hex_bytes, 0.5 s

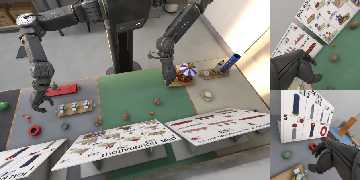R -418 612 245, 11 99 -9, -69 0 -72, 27, tips 12 20 104, 20 59 105, 5 59 105, -8 34 56, -18 33 50. L 185 592 394, 15 99 3, -21 0 98, 16, tips 13 -19 104, 12 -59 105, 6 -37 62, -9 -34 55, -18 -33 50. Base. Camera 726, 2 87 50, 100 -3 0

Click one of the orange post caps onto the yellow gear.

5B5AB98C77C58109B8A8D800800800800800800800800800800800800800800800A8053293F81B7C897ECBD800800800800800800800800800800800800800800800800800800
